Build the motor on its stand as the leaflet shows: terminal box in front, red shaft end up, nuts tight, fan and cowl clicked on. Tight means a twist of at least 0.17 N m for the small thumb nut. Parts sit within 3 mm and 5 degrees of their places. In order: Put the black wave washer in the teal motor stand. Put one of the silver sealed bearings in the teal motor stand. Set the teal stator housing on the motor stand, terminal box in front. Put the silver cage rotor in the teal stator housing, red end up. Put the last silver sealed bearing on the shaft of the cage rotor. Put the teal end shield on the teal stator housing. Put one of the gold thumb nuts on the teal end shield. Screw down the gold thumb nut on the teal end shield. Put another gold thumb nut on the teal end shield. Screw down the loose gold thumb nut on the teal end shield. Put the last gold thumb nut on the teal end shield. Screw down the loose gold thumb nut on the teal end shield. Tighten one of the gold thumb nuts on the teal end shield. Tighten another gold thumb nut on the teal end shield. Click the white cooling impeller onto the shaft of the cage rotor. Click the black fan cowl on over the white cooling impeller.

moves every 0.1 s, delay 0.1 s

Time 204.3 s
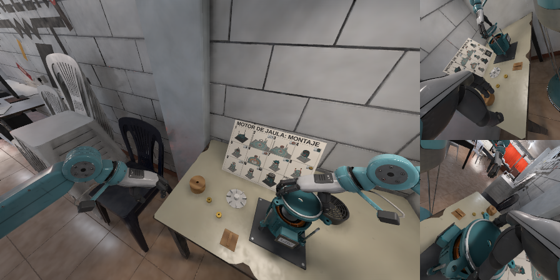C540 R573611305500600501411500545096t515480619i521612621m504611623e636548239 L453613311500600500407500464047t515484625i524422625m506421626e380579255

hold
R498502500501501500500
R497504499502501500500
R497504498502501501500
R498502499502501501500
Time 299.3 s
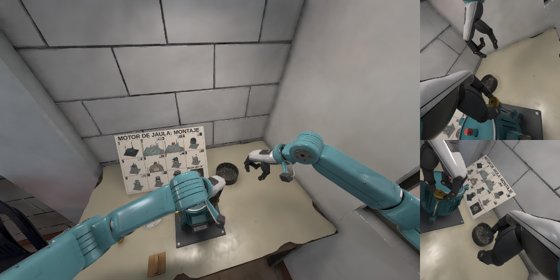C539 R542612336500600500431500573023t515520624i515573626m506543574e613579272 L505619313500600500448500415010t515471624i515435625m507457569e426599275

Lm500500497
Lm500500497
hold
Lm500499498
hold
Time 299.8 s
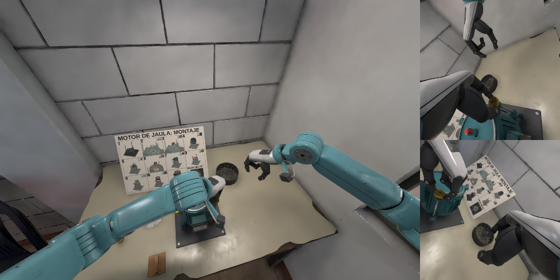C539 R542612336500600500431500573023t515520624i515573626m506543574e613579272 L505619313500600500448500415010t515471624i515435625m507456564e426599275

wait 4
Li501506499m500500501
Lt500503500i500497500m500500502
Lt500505500i500495500m500500503
Lm500500503
hold
Lm500500502
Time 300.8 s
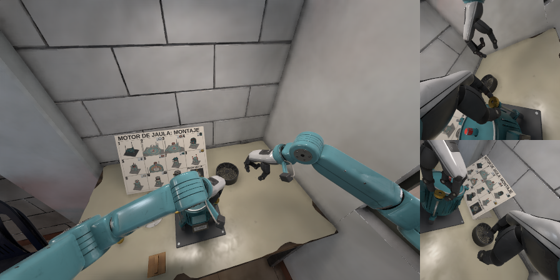C539 R542612336500600500431500573023t515520624i515573626m506543574e613579272 L505619313500600500448500415016t515475624i515431625m507456566e426599276

hold
Lt500497500i500504500m500500502
Lt501492499i501509499
Lt501488498i501513498
Lt498489498i501511498
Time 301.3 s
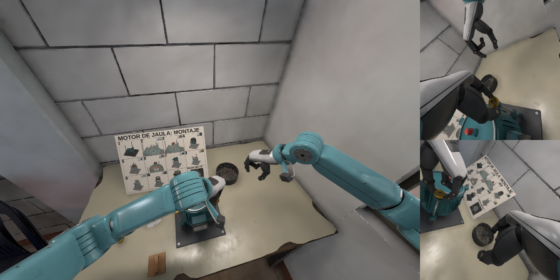C539 R542612336500600500431500573023t515520624i515573626m506543574e613579272 L505619313500600500448500415011t516471623i515434625m507456569e426599276

L500500500i502510497m500500501
Lt497491498i503510497
Lt497490498i505511497
Lt496489498i505511498
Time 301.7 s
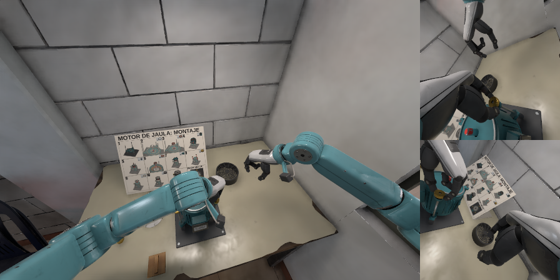C539 R542612336500600500431500573023t515520624i515573626m506543574e613579272 L505619313500600500448500415009t513470624i517435625m507456570e426599276

Lt496488498i505512497
Lt497488498i503512497
Lt498488498i502512497
Lt500488498i500512497
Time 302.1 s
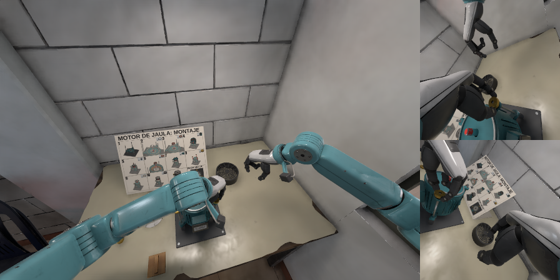C539 R542612336500600500431500573023t515520624i515573626m506543574e613579272 L505619313500600500448500415004t505467624i525438626m507456570e426599276

Lt497498500i503503500
Lt496501500i504500500
Lt495503500i504498500
Lt498504500i501497499
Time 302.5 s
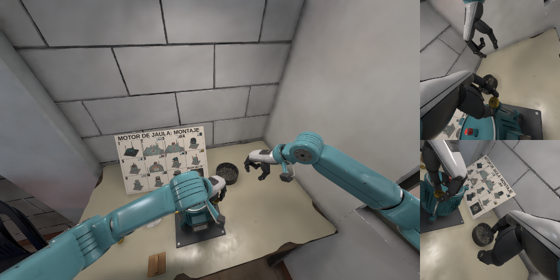C539 R542612336500600500431500573023t515520624i515573626m506543574e613579272 L505619313500600500448500415002t501465624i530440626m507456570e426599276

Lt504508500i495494500
Lt511509500i488493500
Lt514508500i486494500
Lt511502500i490499500
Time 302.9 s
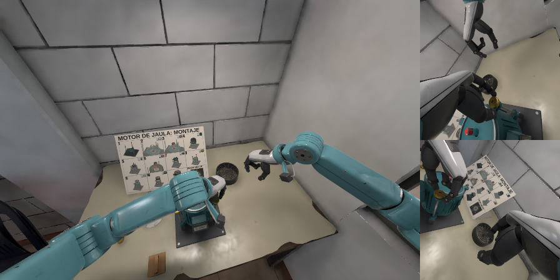C539 R542612336500600500431500573023t515520624i515573626m506543574e613579272 L505619313499600500448500415013t507473624i522433626m507456570e426599276

Lt506495499i496505499
Lt502490498i499511498
Lt501488498i501512498
Lt499491498
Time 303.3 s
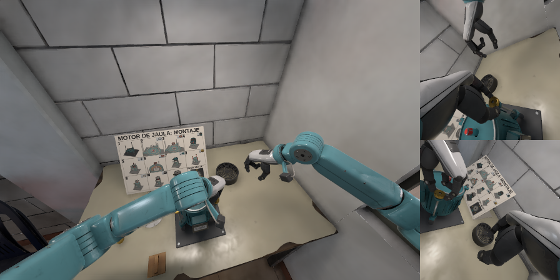C539 R542612336500600500431500573023t515520624i515573626m506543574e613579272 L505619313500600500448500415010t515470623i515435625m507456570e426599276

Lt498491498i503510497
Lt497491498i504510497
Lt496490498i505511497
Lt496489498i505511497
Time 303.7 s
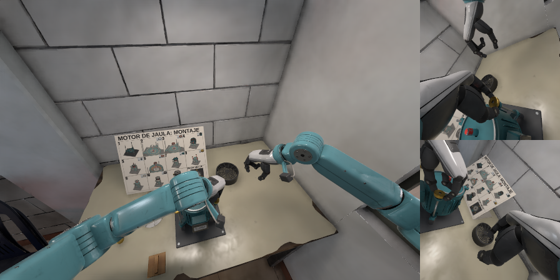C539 R542612336500600500431500573023t515520624i515573626m506543574e613579272 L505619313500600500448500414009t512470623i518436625m507456570e426599276

Lt497488498i504512497
Lt498488498i503513497
Lt499488499
Lt501489499i499512497
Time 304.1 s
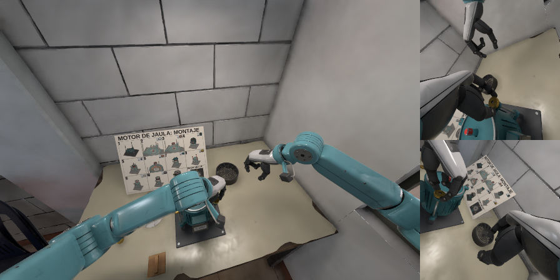C539 R542612336500600500431500573023t515520624i515573626m506543574e613579272 L505619313500600500448500415003t504466623i526439626m507456570e426599276

Lt497500500i503501500
Lt495503500i504498500
Lt497504500i503497500
Lt502507500i498495500
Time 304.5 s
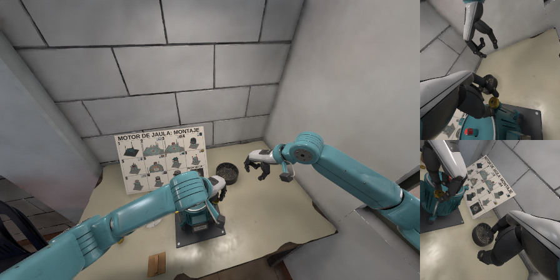C539 R542612336500600500431500573023t515520624i515573626m506543574e613579272 L505619313500600500448500415002t500465624i530439626m507456570e426599276

Lt509509500i491493500
Lt513509500i486493500
L500501500t512504500i488497500
Lt507498499i493503499
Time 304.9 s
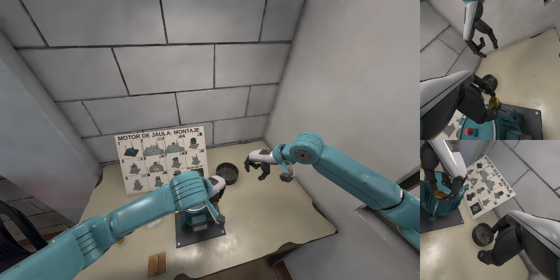C539 R542612336500600500431500573023t515520624i515573626m506543574e613579272 L505619313499600500448500415015t510474624i520431626m507456570e426599276

Lt504492499i498509499
Lt502488498i501512498
Lt499490499i502511498
Lt498491498
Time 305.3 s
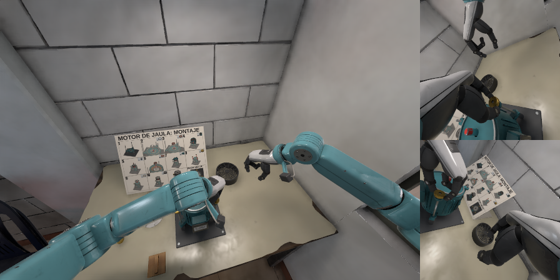C539 R542612336500600500431500573023t515520624i515573626m506543574e613579272 L505619313500600500448500415009t515470623i515435626m507456570e426599275

Lt497491498i503510497
Lt497490498i504511497
Lt497489498i505511497
Lt497488498i504512497
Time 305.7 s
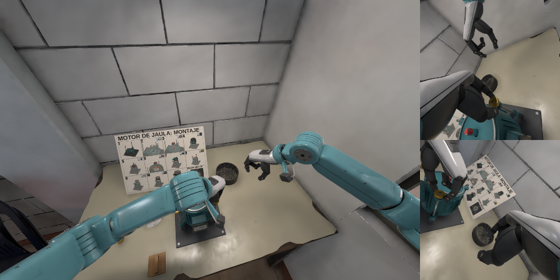C539 R542612336500600500431500573023t515520624i515573626m506543574e613579272 L505619313500600500448500414008t510469624i519436626m507456570e426599276

Lt498488498i504512497
Lt499488498i502513497
Lt500488498
Lt497499500i502502500
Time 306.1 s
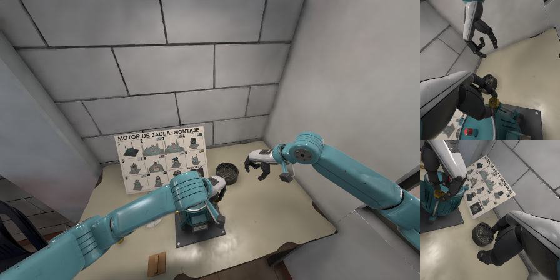C539 R542612336500600500431500573023t515520624i515573626m506543574e613579272 L505619313500600500448500415002t503465623i527440626m507456570e426599276

Lt496502501i504499500
Lt496503500
Lt499505500i500496500
Lt505509500i493493500
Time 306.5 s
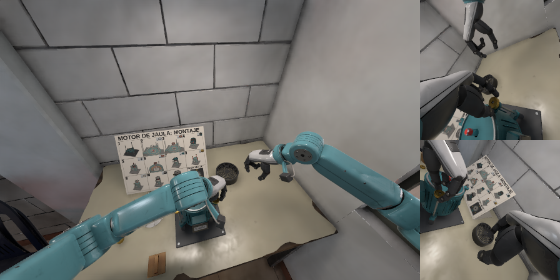C539 R542612336500600500431500573023t515520624i515573626m506543574e613579272 L505619313500600500448500415002t500465624i531439626m507456570e426599276

Lt512510500i488492500
Lt514508500i487495499
Lt510502499i491500499
Lt505494499i497507499
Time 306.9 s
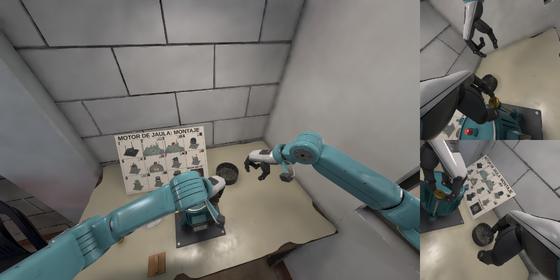C539 R542612336500600500431500573023t515520624i515573626m506543574e613579272 L505619313499600500448500415016t513474624i517431625m507456570e426599276

Lt502489498i500511498
Lt499489498i501512498
hold
Lt498491498i503510498
Lt497491498i504510497
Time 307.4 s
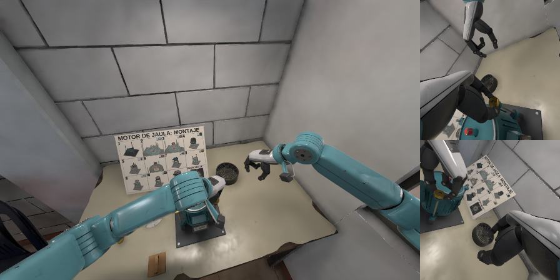C539 R542612336500600500431500573023t515520624i515573626m506543574e613579272 L505619313500600500448500415009t514470623i515435625m507456570e426599276

Lt496490498i505511497
Lt496489498i505512497
Lt496488498i504512497
Lt498487498i503513497
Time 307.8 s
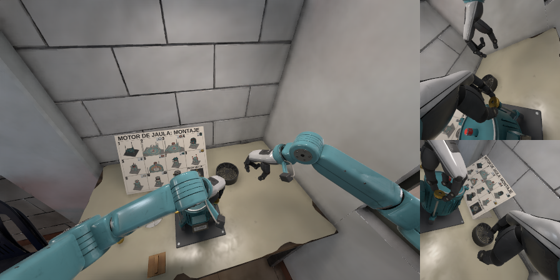C539 R542612336500600500431500573023t515520624i515573626m506543574e613579272 L505619313500600500448500414008t509469623i521436625m507456570e426599275

Lt500488499
Lt497498500i503503500
Lt496501500i503500500
Lt495503500i504499500
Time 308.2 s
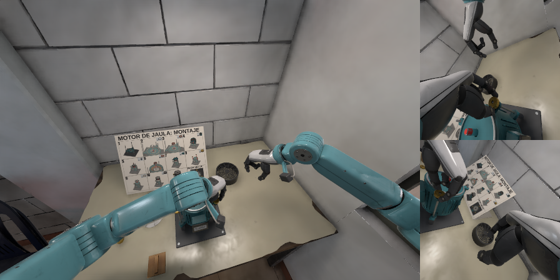C539 R542612336500600500431500573023t515520624i515573626m506543574e613579272 L505619313500600500448500415001t502465624i528440626m507456570e426599276

Lt497504500i501497499
Lt503507500i496494500
Lt510509500i490492500
Lt514509500i486494500
